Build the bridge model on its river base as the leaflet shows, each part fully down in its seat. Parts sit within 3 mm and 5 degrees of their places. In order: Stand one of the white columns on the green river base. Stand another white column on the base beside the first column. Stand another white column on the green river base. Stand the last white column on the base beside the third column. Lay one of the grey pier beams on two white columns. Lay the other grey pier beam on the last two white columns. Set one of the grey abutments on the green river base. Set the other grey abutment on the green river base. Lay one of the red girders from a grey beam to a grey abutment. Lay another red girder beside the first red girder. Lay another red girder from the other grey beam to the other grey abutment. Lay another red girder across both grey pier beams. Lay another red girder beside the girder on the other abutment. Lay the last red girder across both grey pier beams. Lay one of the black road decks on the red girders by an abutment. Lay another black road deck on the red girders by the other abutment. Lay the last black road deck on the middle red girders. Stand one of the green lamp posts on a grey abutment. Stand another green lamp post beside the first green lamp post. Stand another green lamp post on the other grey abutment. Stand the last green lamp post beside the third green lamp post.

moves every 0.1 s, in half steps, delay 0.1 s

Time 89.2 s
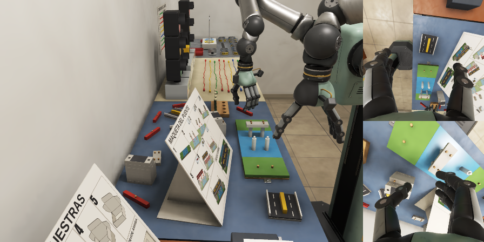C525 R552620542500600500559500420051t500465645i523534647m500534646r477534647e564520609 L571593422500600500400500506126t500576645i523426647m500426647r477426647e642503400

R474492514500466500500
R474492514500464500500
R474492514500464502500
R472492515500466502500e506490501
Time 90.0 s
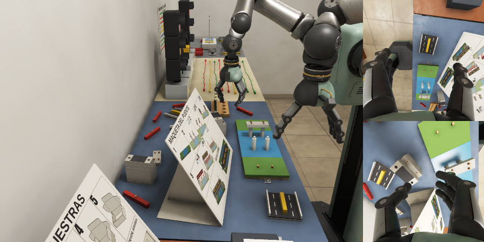C525 R538617547501600500594499465051t500465645i523534647m500534646r477534647e567517611 L571593422500600500400500506126t500576645i523426647m500426647r477426647e642503400

R474492514500464502500e504494497
R474492514500466502500e503494495
R472492515500466500500e501494496
R474492514500466500500
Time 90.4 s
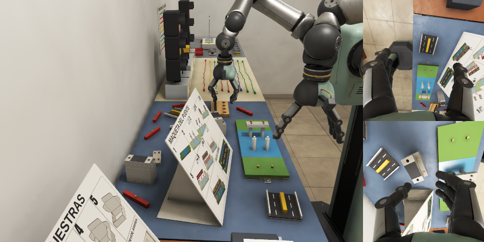C525 R532615550501600500600499491051t500465645i523534647m500534646r477534647e567516610 L571593422500600500400500506126t500576645i523426647m500426647r477426647e642503400

R476492512500468500500
R480494511500472500500
R483496509500478502500
R489496506500484502500
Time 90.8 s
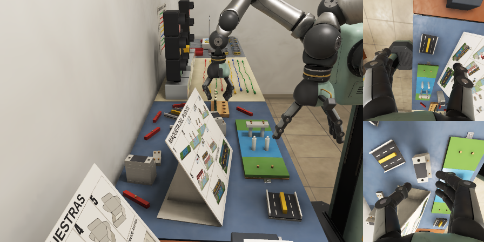C525 R526614552500600501599500513051t500465645i523534647m500534646r477534647e568515609 L571593422500600500400500506126t500576645i523426647m500426647r477426647e641503400

R495496505500492500500
hold
hold
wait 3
B503500500
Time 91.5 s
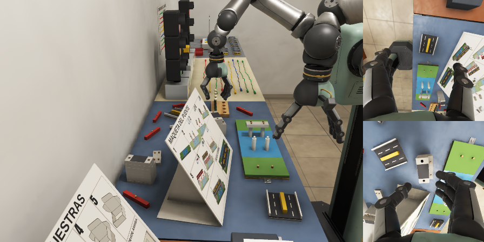C525 R525614553501600501599499516051t500465645i523534647m500534646r477534647e568514609 L571593422500600500400500506126t500576645i523426647m500426647r477426647e642503400

B512500500
R500500502498498500500 B525500500
R494504501 B536500500
B545500500
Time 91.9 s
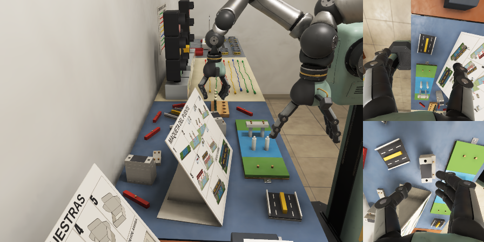C525 R521613552500600500599500517051t500465645i523534647m500534646r477534647e562515609 L567592422500600500400500506126t500576645i523426647m500426647r477426647e636503400

B549500500
B550500500
B547500500
B540500500
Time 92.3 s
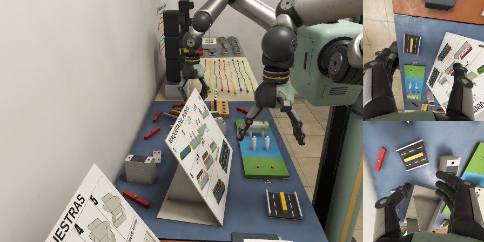C525 R499614552501600500599499517051t500465645i523534647m500534646r477534647e541515609 L544593422501600500400501506126t500576645i523426647m500426647r477426647e615503399

B530500500
B518500500
hold
hold
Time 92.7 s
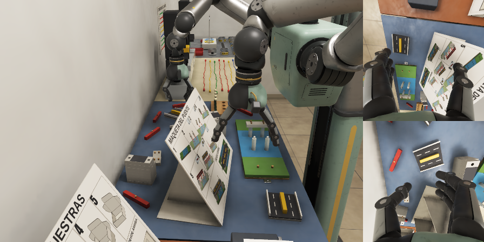C525 R485614551501600500599499517051t500465645i523534647m500534646r477534647e528514609 L530593421501600500400501506126t500576645i523426647m500426647r477426647e602503399

hold
hold
hold
hold
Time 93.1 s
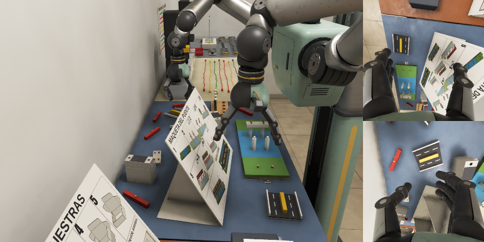C525 R486613551500600500599500517051t500465645i523534647m500534646r477534647e528515609 L532592422500600500400500506126t500576645i523426647m500426647r477426647e602503399

hold
hold
hold
hold
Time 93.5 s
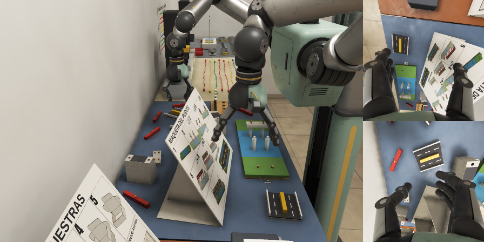C525 R486614551500600500599500517051t500465645i523534647m500534646r477534647e528515609 L531593421500600500400500506126t500576645i523426647m500426647r477426647e602503399

hold
L498496502
L491488506
L482478511
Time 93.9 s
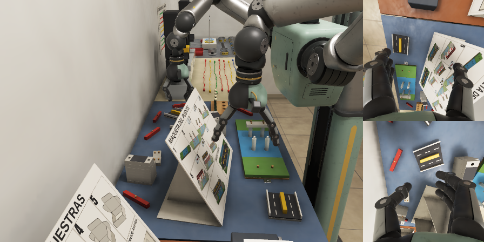C525 R485614551500600500599500517051t500465645i523534647m500534646r477534647e528515609 L531593421500600500400500506126t500576645i523426647m500426647r477426647e601503399

L466466516
L453458520
L449456520e454474530
L449460520e448488518
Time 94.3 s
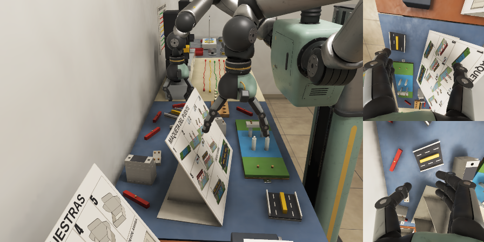C525 R485614551500600500599500517051t500465645i523534647m500534646r477534647e528515608 L522585425501600500400501506126t500576645i523426647m500426647r477426647e593496405

L447470521e445492521
L443482521
L436490520e436492528
L432494521e428504521
